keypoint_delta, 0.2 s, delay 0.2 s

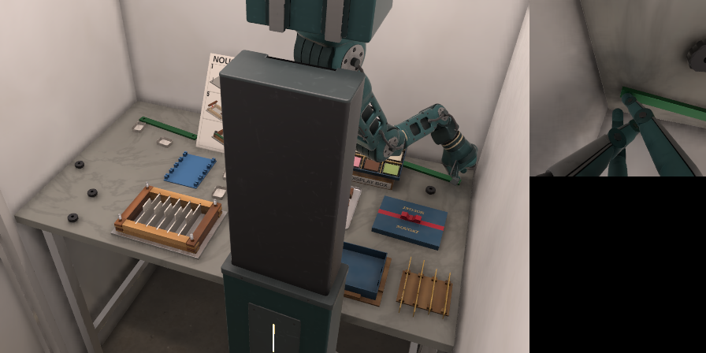R 578 976 1211, 37 88 31, -63 -1 77, 30, tips 0 35 135, 14 8 162, -16 9 162. Base. Camera 1012, 0 63 78, 100 0 0

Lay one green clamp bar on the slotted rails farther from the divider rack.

R492501475503500496497500503t500500500i504503501m500500500 B500500500
